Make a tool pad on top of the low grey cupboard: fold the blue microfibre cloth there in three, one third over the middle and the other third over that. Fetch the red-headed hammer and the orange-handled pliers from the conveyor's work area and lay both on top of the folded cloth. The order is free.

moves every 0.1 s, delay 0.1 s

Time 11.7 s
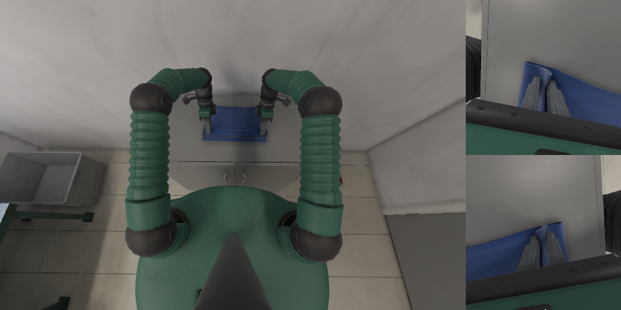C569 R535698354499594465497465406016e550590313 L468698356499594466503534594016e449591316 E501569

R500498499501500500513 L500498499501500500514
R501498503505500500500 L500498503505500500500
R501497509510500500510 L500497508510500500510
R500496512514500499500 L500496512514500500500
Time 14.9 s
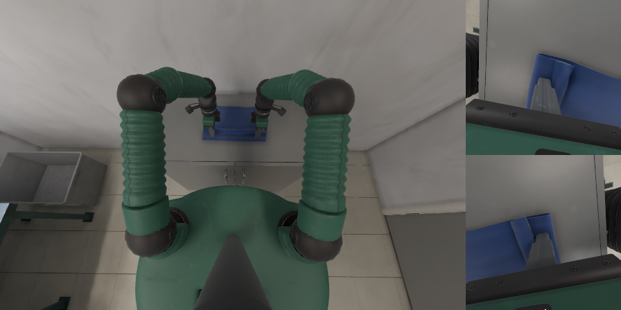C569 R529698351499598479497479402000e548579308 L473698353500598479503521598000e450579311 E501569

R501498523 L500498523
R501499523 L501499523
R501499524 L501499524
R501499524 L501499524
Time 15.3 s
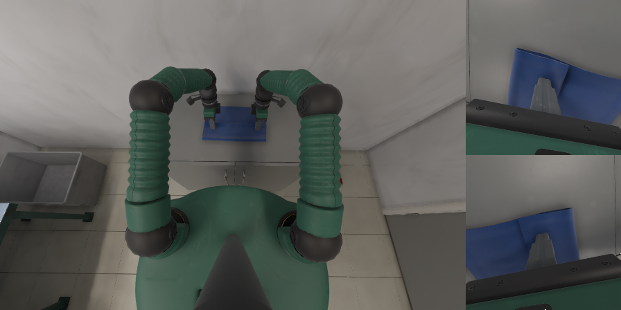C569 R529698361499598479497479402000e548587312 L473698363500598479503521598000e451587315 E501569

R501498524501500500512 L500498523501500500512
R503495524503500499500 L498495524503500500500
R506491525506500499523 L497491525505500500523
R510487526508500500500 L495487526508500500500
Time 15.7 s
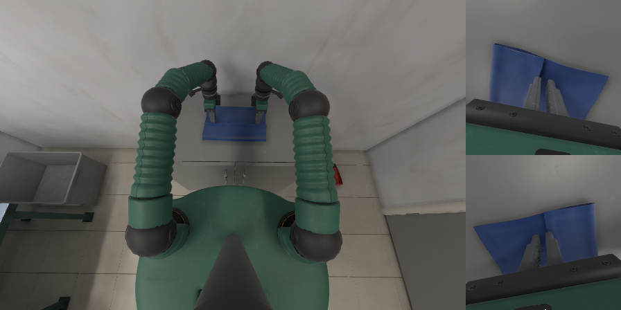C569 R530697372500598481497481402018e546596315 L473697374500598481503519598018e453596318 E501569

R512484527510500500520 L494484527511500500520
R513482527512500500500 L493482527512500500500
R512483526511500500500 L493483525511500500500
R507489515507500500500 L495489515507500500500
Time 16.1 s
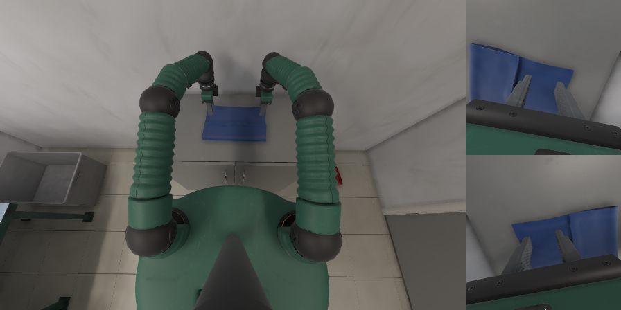C569 R536691385500600496497496400046e548594315 L470691386500600496503504600046e452595318 E501569

R502496505
hold
hold
hold
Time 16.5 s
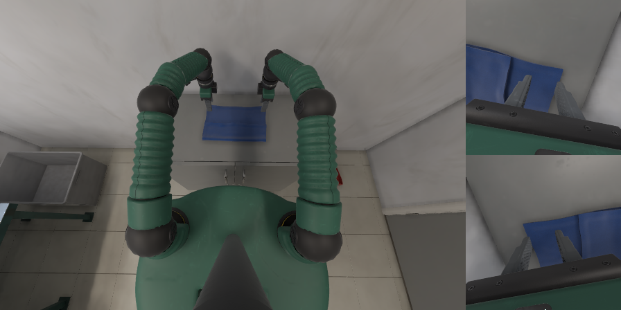C569 R537690387500600500497500400046e548593314 L469689389500600500503500600046e452593317 E501569

hold
hold
L500498498
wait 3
R501512502 L500513503
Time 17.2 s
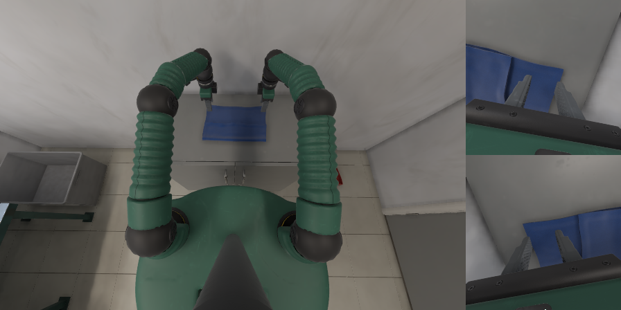C569 R537689387500600500497500400046e548593314 L470689389500600500503500600046e452593317 E501569

R501524505 L501525506
R500525504 L501526506
R500518502 L500518503
R500510499 L500511499
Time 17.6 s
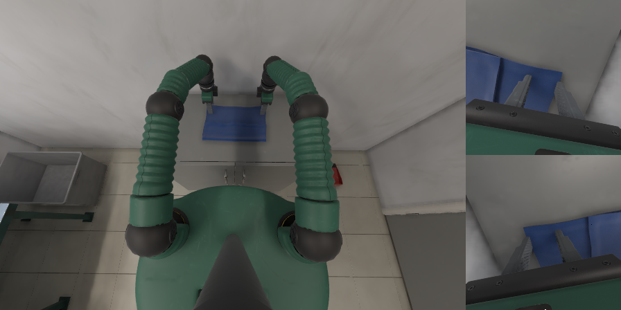C569 R537699389500600499497499400046e548600316 L470699391500600499503501600046e453601319 E501569

R500505498501500500497 L500505498501500500497
R500502497 L500502498
R500501497500500500490 L500501497500500500492
R500501496 L500501496
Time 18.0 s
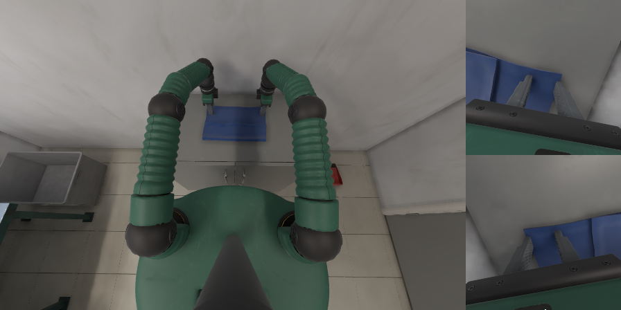C569 R537701390500600500497500400042e548603317 L470701392500600500503500600043e453603321 E501569

R500500495500500500494 L500501496500500500493
R500500495 L500501494
R500500495500500500492 L500501494500500500492
R500500495 L499501495
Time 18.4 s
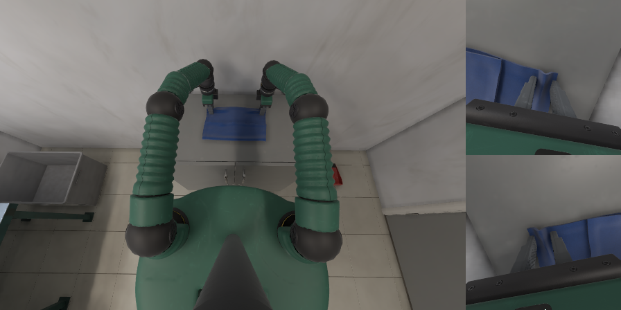C569 R537701388500600500497500400022e548601317 L470701390500600500503500600022e453601320 E501569

R500501495499500500493 L499501495500500500493
R500500495 L499501494
R500500495500500500494 L500501495499500500495
R500500495 L500501495
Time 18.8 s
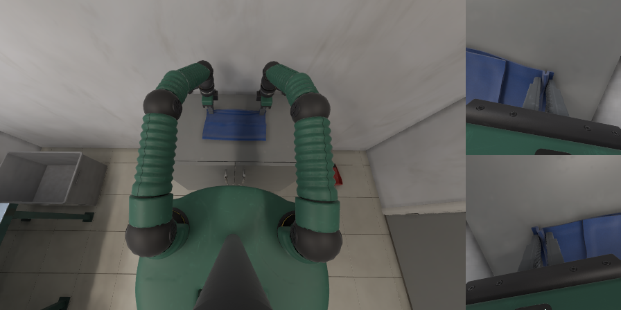C569 R537701387500600500497500400013e548599317 L470701389500600501503499600013e452599320 E501569

R501500495 L500501495
R501500495 L499501495500500500495
R500500495 L499501495
L499501496
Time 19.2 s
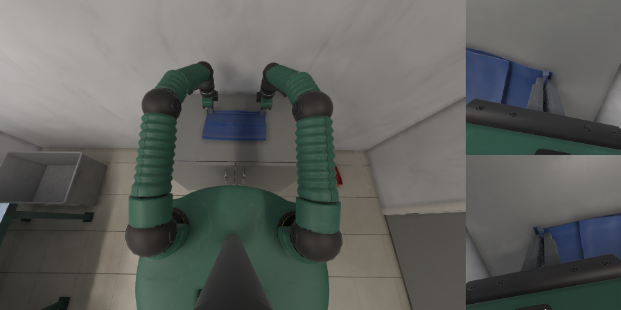C569 R537701385500600500497500400006e549597316 L470701388500600500503500600005e452598319 E501569

L499500497
R501495497 L499495496
R501489495 L499489495
R500482494 L499482494
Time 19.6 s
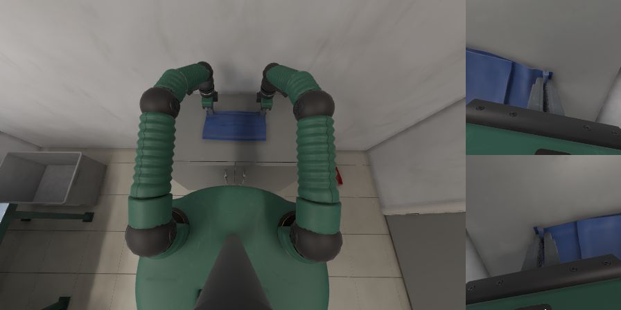C569 R537700384500600500497500400006e549596315 L470701386500600500503500600005e452596318 E501569

R500478493 L500479493
R500484495 L500484495
hold
hold
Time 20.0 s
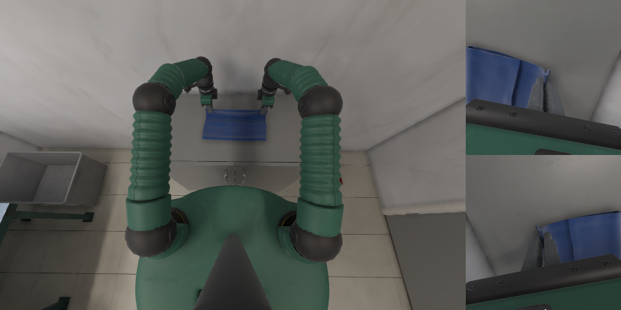C569 R537693383500600500497500400006e549589313 L470694385500600500503500600005e451590317 E501569

hold
hold
hold
R499490487505500499500 L499490487506500500500
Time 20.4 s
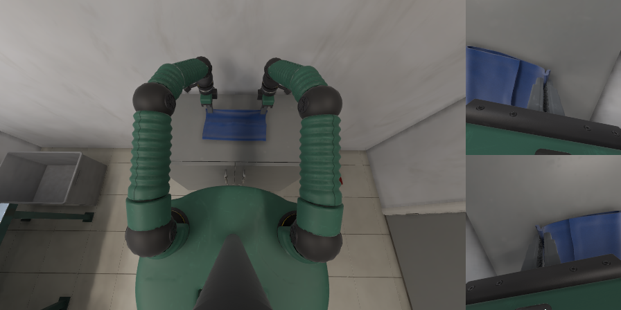C569 R537694382500600500497500400006e549590313 L470694384500600500503500600005e451590316 E501569

R499482474510500499500 L498482475511500500500
R499481465513500500500 L497481466512500500500
R498487463513500500500 L497487464512500500500
R498499466511500500500 L498499466511500499500
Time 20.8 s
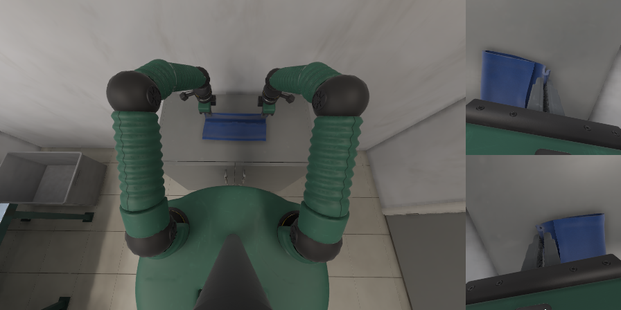C569 R536688372501599515497515401006e550573304 L469688375500599515503485599005e450574308 E501569

R499508470509500500500 L497508470510500500500
R499512473508500499500 L498512474509500500500
R499512476508500499500 L498512476508500500500
R499512479508500500500 L498512478508500500500
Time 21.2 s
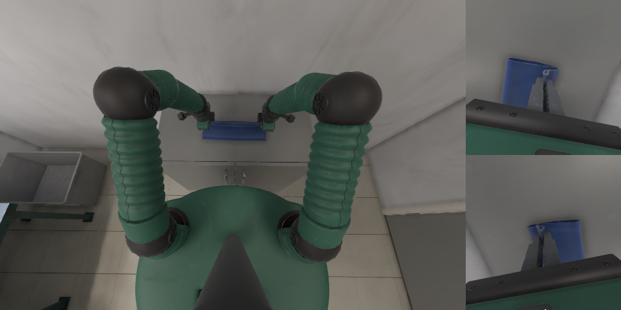C569 R535692360501596530497530405006e544563295 L468692362501595530503470595005e454563298 E501569

R499512482507500500510 L499512482507500500511
R500508489 L499507491
hold
R500499500500500499497
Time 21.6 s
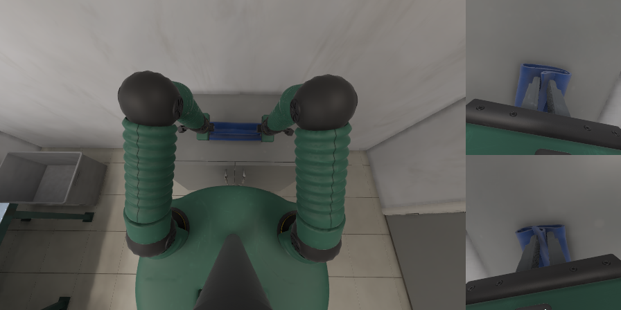C569 R535696354501593537497537407016e534563294 L467696357502593537503463593016e465563296 E501569

R499498500500500499492
R500498499500500500500
R500499499500500500508 L500498498501500500500
R500499499
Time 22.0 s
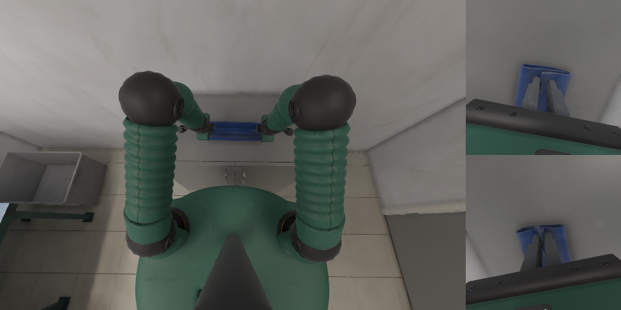C569 R535696354501593537497537407010e534563293 L467696357501593537503463593016e465563296 E501569

hold
L500499500
hold
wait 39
R500499498499500500510 L500499498498500500511
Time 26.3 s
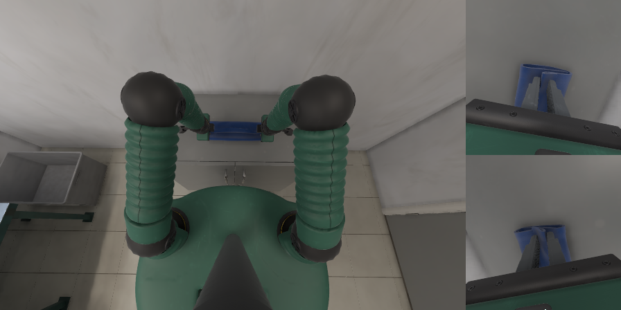C569 R535696354501593537497537407016e533563293 L467696357501593538503462593016e466563296 E501569

R500500495493500500500 L500500495492500500500
R499500493486500501515 L500500492486500501512
R500499490482500501500 L499499490483500501500
R500498487482500501505 L500498487482500500505
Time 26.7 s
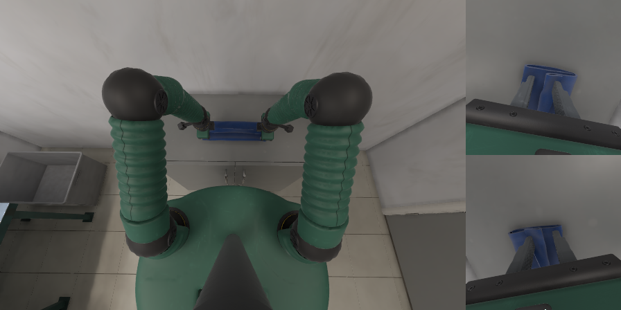C569 R535697352501597524497524403036e541563295 L467697355500597524503476597036e458563298 E501569

R499498483484500501500 L500498483484500499500
R499498480487500501500 L500498479487500499500
R499498476492500501500 L500498476491500500500
R500496474 L500496475
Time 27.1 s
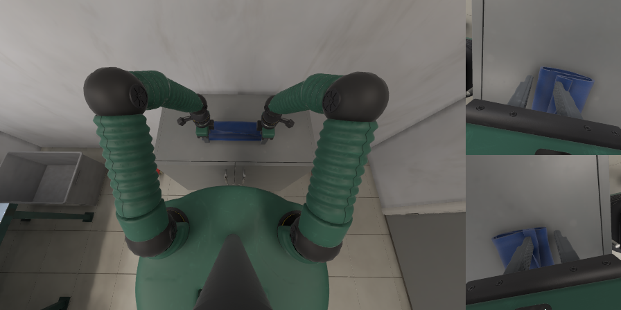C569 R535696345500600503497503400041e550566298 L467696347500600503503497600041e448566301 E501569

R500485479502500500500 L500485479502500500500
R500472486507500499500 L499472485508500500500
R499463490511500500500 L499464490511500500500
R500462492511500500500 L500462493511500499500
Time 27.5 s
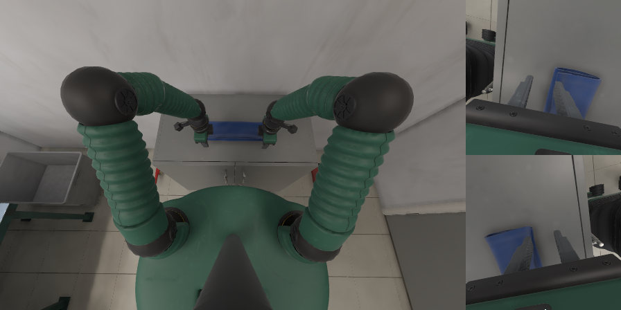C569 R535690337500600506497506400041e549558289 L467691340500600507503493600041e448558293 E501569

R500476496507500500500 L500475496507500499500
R500492499 L500492499502500500500
L500500501
hold
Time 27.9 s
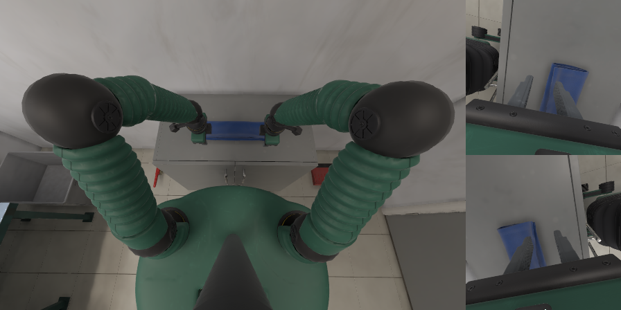C569 R535680337500598518497518402041e548551279 L467680339501598518503482598041e449551283 E501569

hold
hold
hold
R500498499
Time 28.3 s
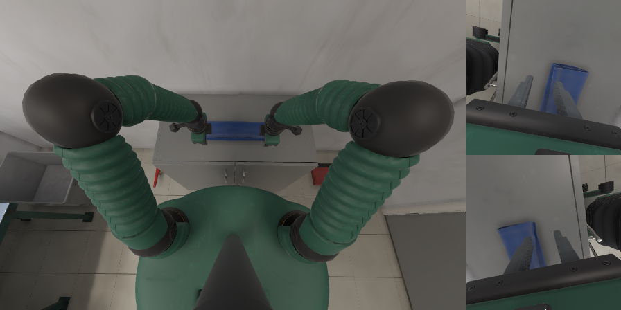C569 R535680336500599517497517402041e548551279 L467681339501598517503483598041e449551283 E501569

L500498500
hold
hold
hold
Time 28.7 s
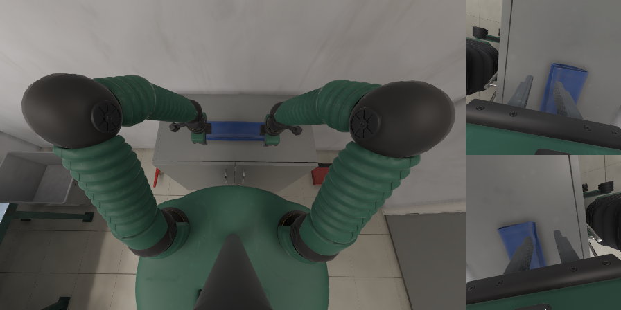C569 R535680336500599517497517402041e548551279 L467680339501599517503483598041e449551282 E501569

E506498
E525494
E553487
E585479
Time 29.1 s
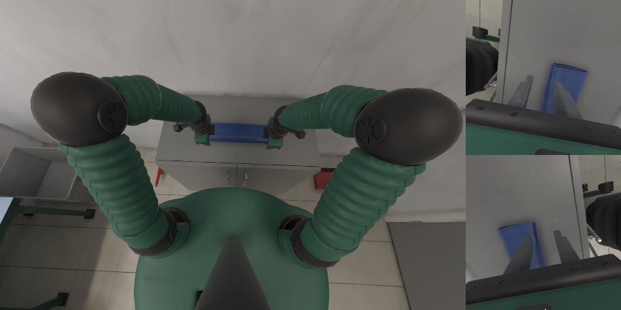C568 R541680333501599517491517402041e551551275 L473681340502599517509483598041e451551285 E505568

E613472
L500499499 E635467
E649464
E655462
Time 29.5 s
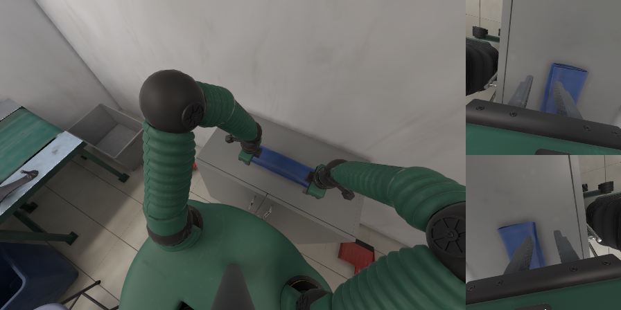C562 R577682306508599515452517414041e562552249 L518682340509598515548483586041e475553298 E529562

E651463
E638466
E617471
E589478
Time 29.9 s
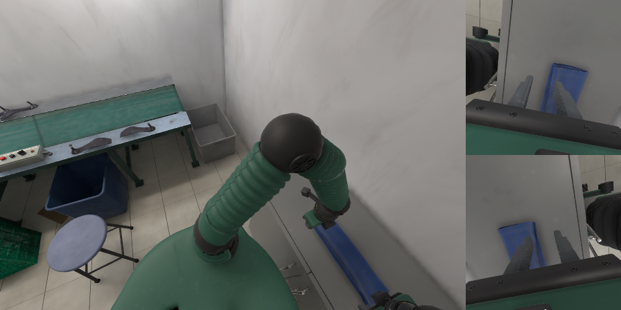C552 R604685232516599506407517469041e555555200 L583685297516598505593483531041e524556294 E571552

E555486
hold
hold
hold
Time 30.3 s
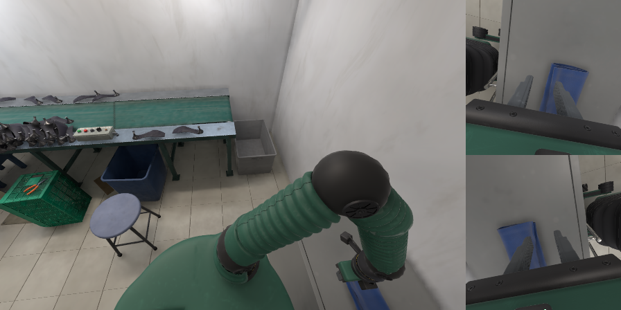C548 R601686205517599501402517493041e545557186 L596686273517598501598483507041e539557285 E586548

hold
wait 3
B498501503
B493503511
R498498501 B486506521
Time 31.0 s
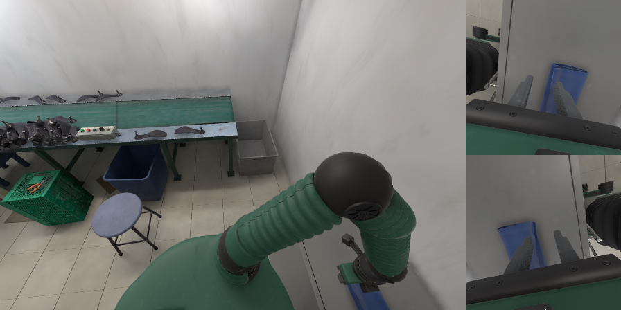C548 R601686205517599501402517493041e545557186 L596686273517599501598483507041e538557285 E586548

B479509531
B472512540
B467513549
B462515556
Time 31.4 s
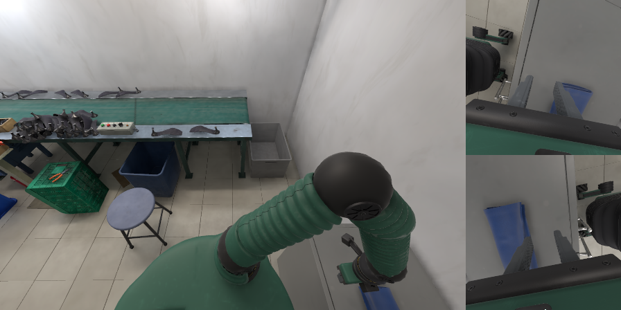C548 R600686206517599502402517493041e544556187 L596686273517599501598483507041e538557286 E586548

B457516562
B453517568
B450518573
B448519576
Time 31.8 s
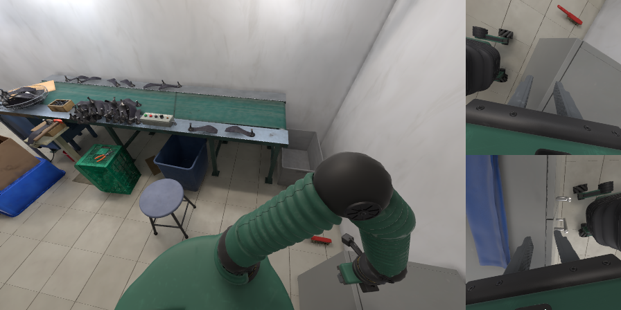C548 R600686205517599501402517493041e544556186 L596686273517599501598483507041e538557285 E586548

B447519577
B447519577
B448519576
B450519574
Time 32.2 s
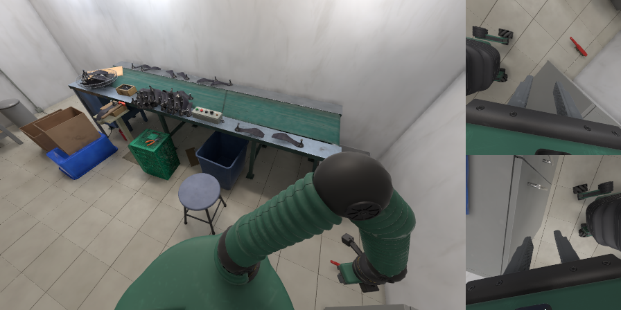C548 R601686205517599501402517493041e545556185 L596686272517598501598483507041e538557284 E586548

B452518571
B455517566
B459515559
B464513552
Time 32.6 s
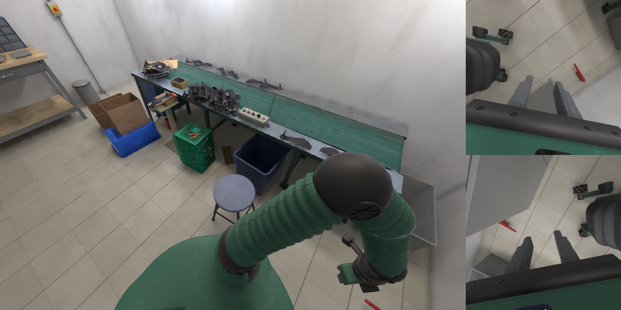C548 R601686204517599501402517493041e545557184 L597686272517598501598483507041e539557284 E586548

B470512544
B477510535
B483507526
B489504516
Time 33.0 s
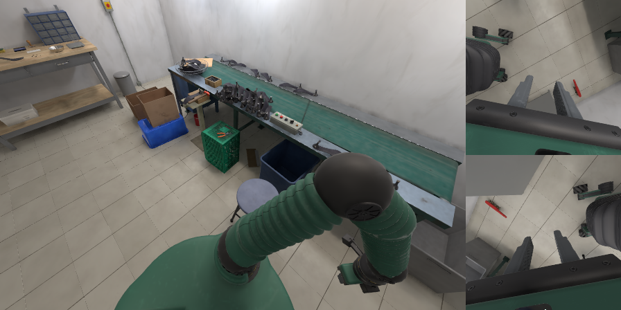C548 R601686204517598501402517493041e546557186 L597686272518598501598482507041e538557285 E586548

B496502506
hold
hold
hold
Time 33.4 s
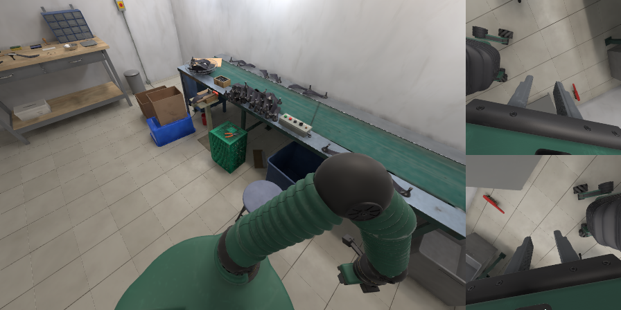C548 R601686205517599501402517493041e546557185 L597686272517598501598483507041e539557285 E586548

hold
hold
hold
hold
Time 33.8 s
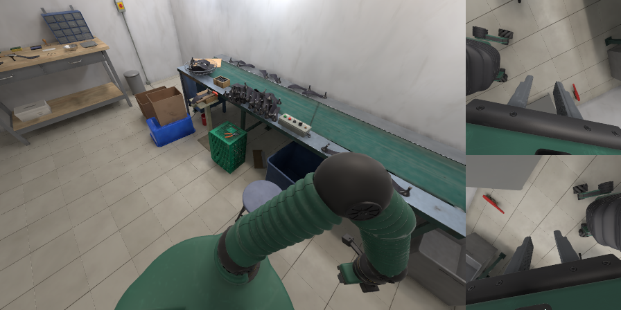C548 R601686205517599501402517493041e545557186 L597686273517598501598483507041e539557285 E586548

E499501
E486501
E461502
E429504
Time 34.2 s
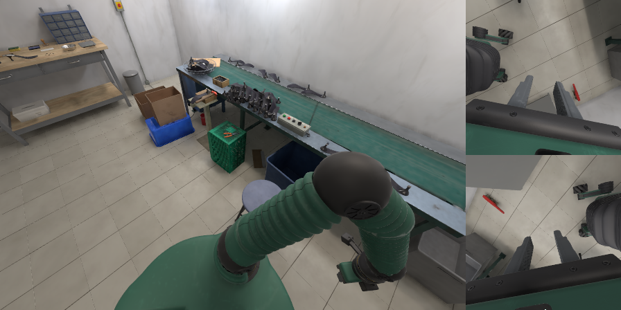C548 R601686206517599502402517492041e546557186 L596686274517599501598483508041e538557286 E585548

E399505
E374506
E357507
E350508
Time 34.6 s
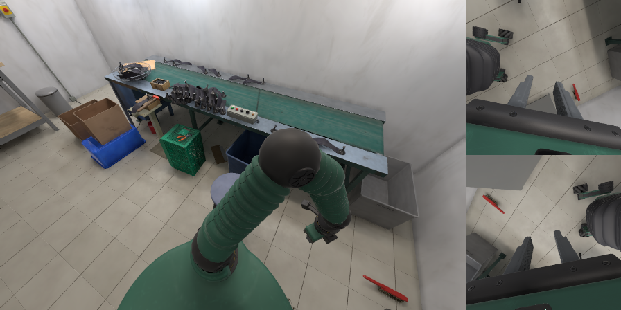C549 R604686240516599507409517462041e557556204 L578686303516598507591483538041e519557296 E567549

E353508
E365507
E387506
E416504
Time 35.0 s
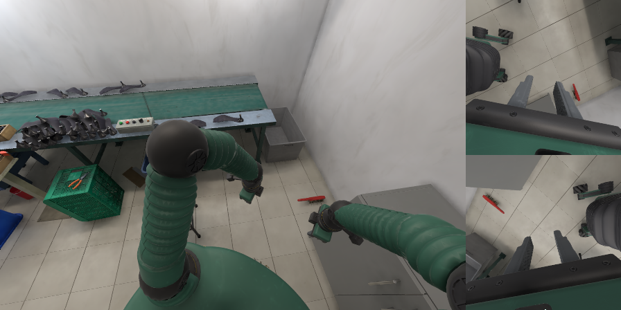C551 R577685303508599515451517415041e562556246 L519685337509598515549483585041e476556296 E530551

E450503
hold
hold
hold
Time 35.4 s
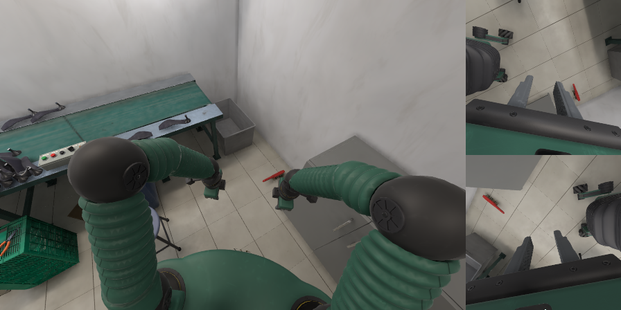C552 R547685327502599517485517403041e553555268 L480685338503598517515483597041e455556284 E509552

hold
hold
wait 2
B499503501
B496508502
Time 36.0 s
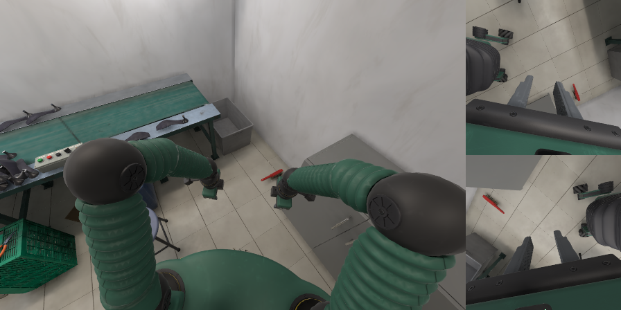C552 R546685328502599517486517403041e553555269 L479685338503599517514483597041e454556284 E508552

B493513503
B490518505
B487524506
B484530507
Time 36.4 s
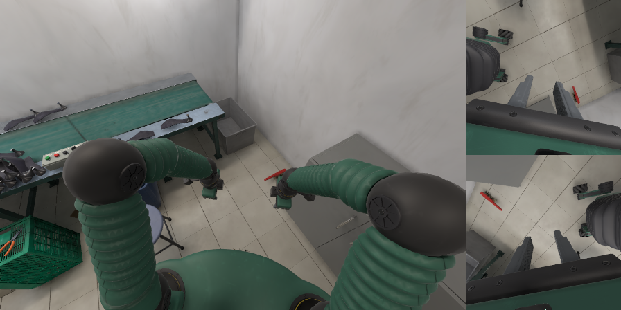C552 R545685327502599517486517403041e552555269 L478685338502599517514483597041e454555285 E508552

B481534508
B478539510
B476543511
B474547512
